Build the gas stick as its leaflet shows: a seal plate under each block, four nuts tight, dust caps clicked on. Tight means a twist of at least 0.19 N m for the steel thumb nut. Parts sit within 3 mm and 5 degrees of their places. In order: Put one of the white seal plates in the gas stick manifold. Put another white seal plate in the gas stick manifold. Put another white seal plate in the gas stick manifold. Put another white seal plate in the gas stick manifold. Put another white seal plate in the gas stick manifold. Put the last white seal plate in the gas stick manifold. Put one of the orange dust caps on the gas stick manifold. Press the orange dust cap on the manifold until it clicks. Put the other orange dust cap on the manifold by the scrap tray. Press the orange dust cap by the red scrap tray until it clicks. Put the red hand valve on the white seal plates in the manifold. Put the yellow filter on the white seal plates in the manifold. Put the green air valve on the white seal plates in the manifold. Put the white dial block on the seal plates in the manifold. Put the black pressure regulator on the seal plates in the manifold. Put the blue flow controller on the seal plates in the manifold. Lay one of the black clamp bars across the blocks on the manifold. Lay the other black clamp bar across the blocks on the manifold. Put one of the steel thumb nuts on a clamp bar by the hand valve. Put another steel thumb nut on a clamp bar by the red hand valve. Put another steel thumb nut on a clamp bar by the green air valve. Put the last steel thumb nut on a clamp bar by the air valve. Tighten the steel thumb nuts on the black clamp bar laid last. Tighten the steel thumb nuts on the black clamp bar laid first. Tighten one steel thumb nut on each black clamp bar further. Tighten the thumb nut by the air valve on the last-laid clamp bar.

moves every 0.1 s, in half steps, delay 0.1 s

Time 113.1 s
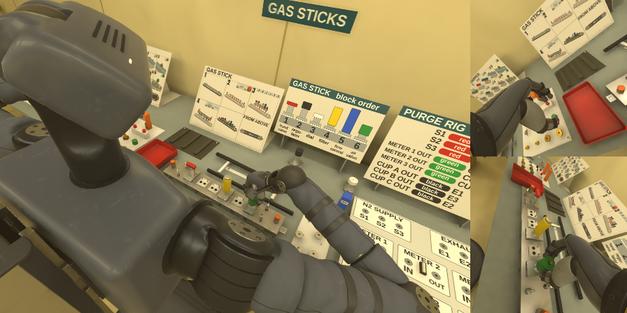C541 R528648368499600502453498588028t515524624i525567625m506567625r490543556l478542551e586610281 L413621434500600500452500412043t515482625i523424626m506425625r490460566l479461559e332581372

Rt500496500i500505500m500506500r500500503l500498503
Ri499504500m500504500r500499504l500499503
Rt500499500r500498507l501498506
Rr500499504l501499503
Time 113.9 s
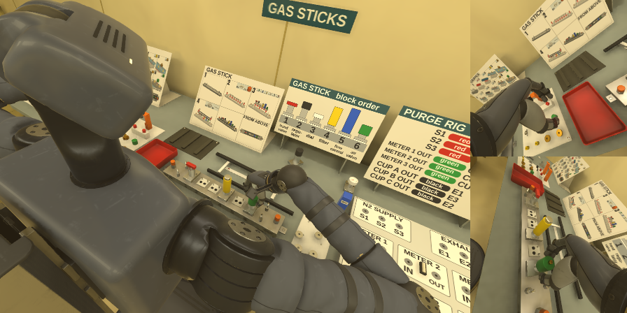C541 R528644368499600503453497588038t515520624i524573625m506573625r490541564l479539558e586609282 L413621434500600500452500412043t515482625i523424626m506425625r490460566l479461559e332581372

R563476521502504492500
R584494529504506491500r500499501
R597506534504506491500m500501500r500499501
R601510535505506489500
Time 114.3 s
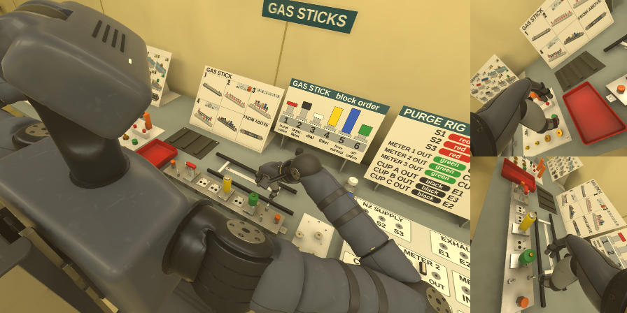C541 R543640373505600505455498589045t514517624i524577625m506577626r490540566l479539559e587605279 L413621434500600500452500412043t515482625i523424626m506425625r490460566l479461559e332581372

R601512535503508488500
R601512535503508486500
R601512535505506487500
R601512535505506487500
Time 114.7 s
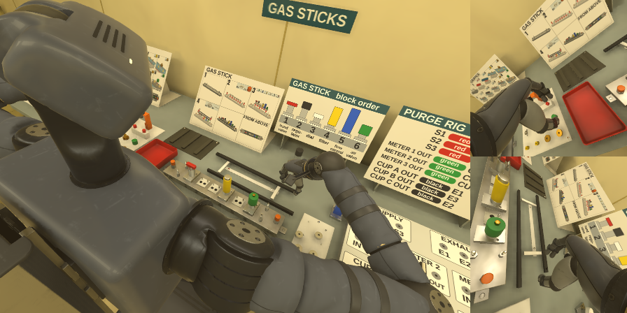C541 R565643381514599507460500592046t514516624i524577625m506578626r490540566l479539559e587605280 L413621434500600500452500412043t515482625i523424626m506425625r490460566l479461559e332581372

R601512535505506487500
R599510534505506487500
R599510534505508487500
R601512535503508486500
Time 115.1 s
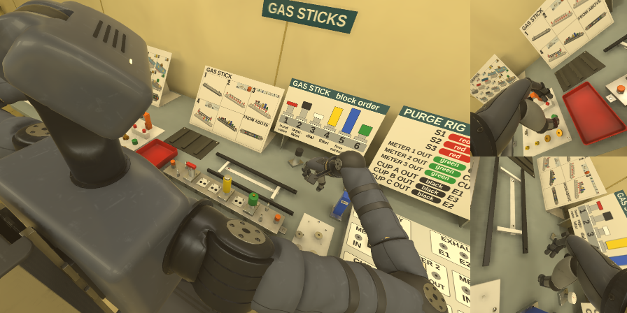C541 R585645388522597509463500593046t514516624i524577625m506578626r490540566l479539559e587607283 L413621434500600500452500412043t515482625i523424626m506425625r490460566l479461559e332581372

R601512535503506486500
R600512537505506489500e498502541
R598512536505508489500
R599510534505508487500
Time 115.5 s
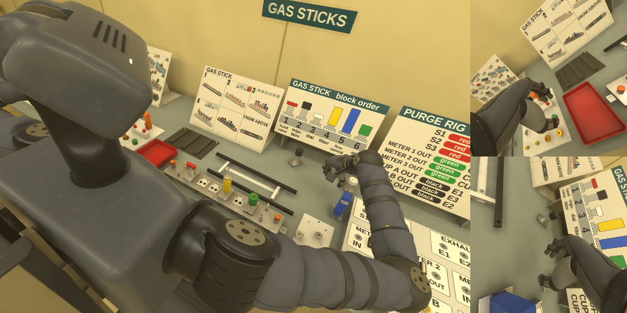C541 R610648396532594510469500595046t514516624i524577625m506578626r490540566l479539559e586608295 L413621434500600500452500412043t515482625i523424626m506425625r490460566l479461559e332581372

R593510533505506487500
R574508526505504489500
R551504521502504492500
R526502511
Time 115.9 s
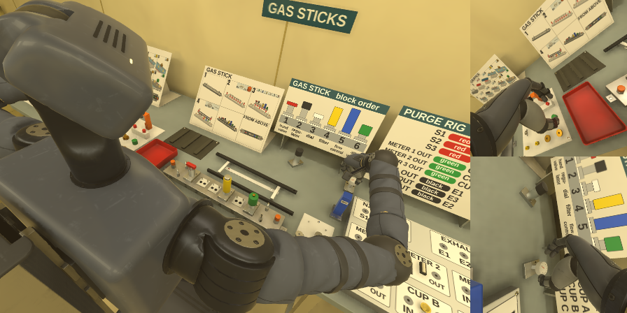C541 R627650402539592511473500596046t514516624i524577625m506578626r490540566l479539559e585609303 L413621435500600500452500412043t515482625i523424626m506425625r490460566l479461559e332581372

hold
hold
R500500500500500498500
hold
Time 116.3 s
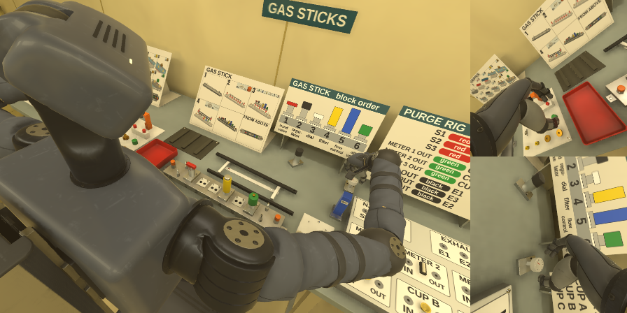C541 R631650404540591511474500596046t514516624i524577625m506578626r490540566l479539559e584609306 L413621434500600500452500412043t515482625i523424626m506425625r490460566l479461559e332581372

R500502500
R500514500
R500526498
R499530498
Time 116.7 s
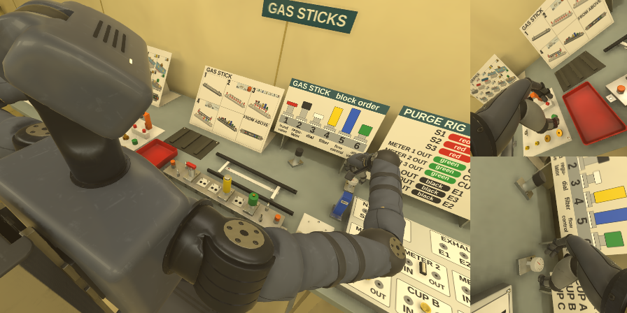C541 R631652404541591511474500596046t514516624i524577625m506578626r490540566l479539559e584610306 L413621434500600500452500412043t515482625i523424626m506425625r490460566l479461559e332581372

R498526500
hold
R500504500
hold
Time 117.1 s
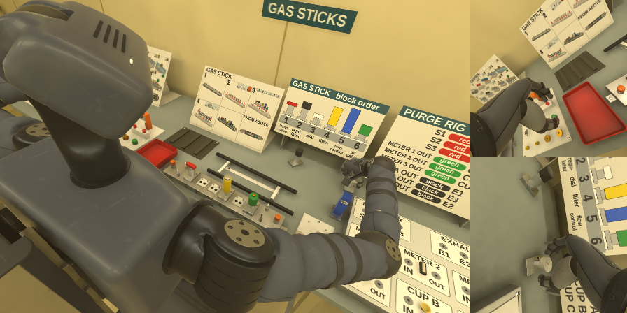C541 R631657403541591511474500597046t514516624i524577625m506578626r490540566l479539559e584611306 L413621434500600500452500412043t515482625i523424626m506425625r490460566l479461559e332581372

Rt501508500i500491500m500491500
Rt501512500i500488500m500488500
Rt500512500i500488500m500487500
Rt500505500i500494500m500494500
Rt500503499i499496499m500497499
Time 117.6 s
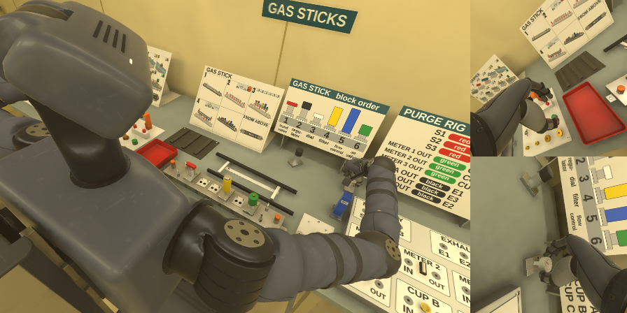C541 R631657404541591511474500596028t515524625i524567626m507567626r490540566l479539559e584611306 L413621435500600500452500412043t515482625i523424626m506425625r490460566l479461559e332581372

Rt501515495i499492497m499493496r500501498l500501498
Rt503526491i498488495m499489494r500500497l501500497
Rt503528490i498487495m499488494l501501497
R496488499t503528491i498486496m500487495r500500497l501501497
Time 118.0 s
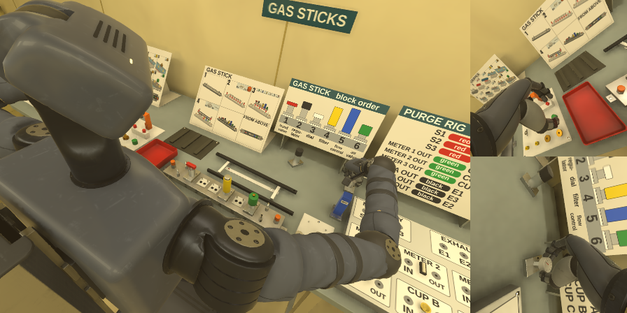C541 R631657403541591511474500596026t515525624i524566625m506566625r490540564l479539557e584611306 L413621435500600500452500412043t515482625i523424626m506425625r490460566l479461559e332581372

R490468500i498485496r500500497
R466456498l500500498
R430458491r500500497l500500498
R402468486500502500500
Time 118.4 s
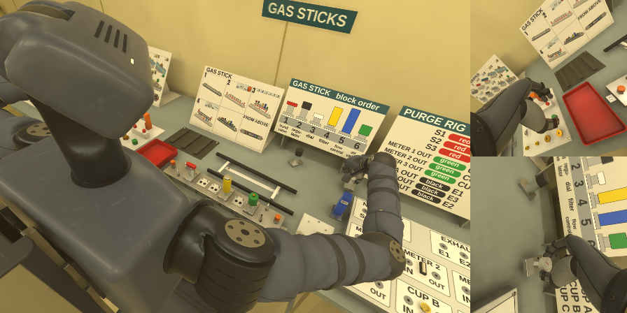C541 R626651403541591511474500597026t515526624i524566625m506566625r490540561l479540554e585610301 L413621435500600500452500412043t515482625i523424626m506425625r490460566l479461559e332581372

R396472487r500501497l500501498e508490457
R396472489
R396472489
R396472489r499501498l500501499
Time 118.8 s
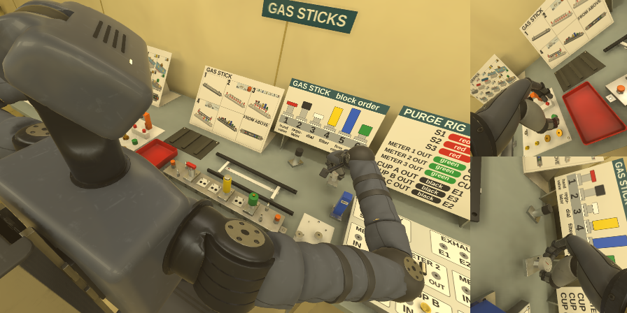C541 R603645400541590511475500597026t515526624i524566625m507566625r490541558l479541552e587608293 L413621435500600500452500412043t515482625i523424626m506425625r490460566l479461559e332581372

R396472489
R398470489
R398472489r500502499
R396472489
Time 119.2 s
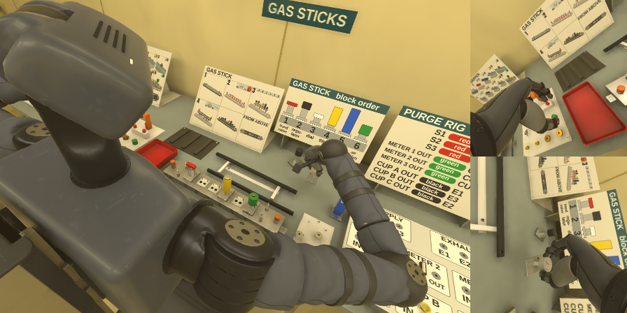C541 R580639398541590511475500597026t515526624i524566625m507566625r490542556l478542551e586609294 L413621434500600500452500412043t515482625i523424626m506425625r490460566l479461559e332581372

R396472489
R398470489
R396472489500500500500
R396472489e487500561
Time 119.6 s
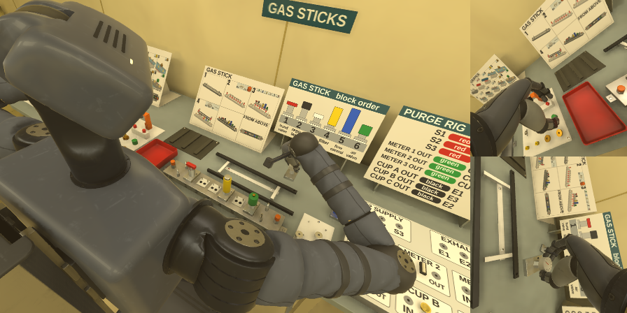C541 R558633395541590511475500597026t515526624i524566625m507566625r490543556l478542551e585610303 L413621435500600500452500412043t515482625i523424626m506425625r490460566l479461559e332581372

R396472489e483498570
R396472487e477500577
R396472487e469500585
R398472489e459496593
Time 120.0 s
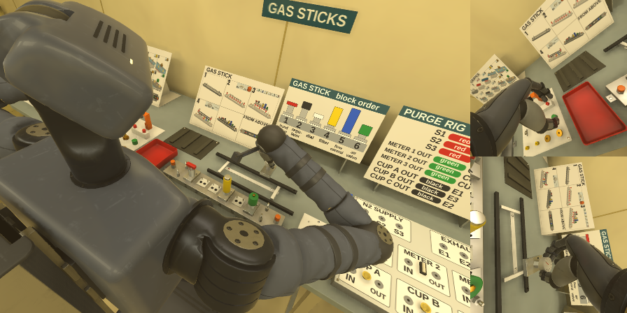C541 R535627392541590511475499597026t515526624i524566625m507566625r490543556l478542551e579610319 L413621435500600500452500412043t515482625i523424626m506425625r490460566l479461559e332581372

R398472489e450490597
R396472489e454456596
R396472489500502500500e457424592
R404482489e453420581
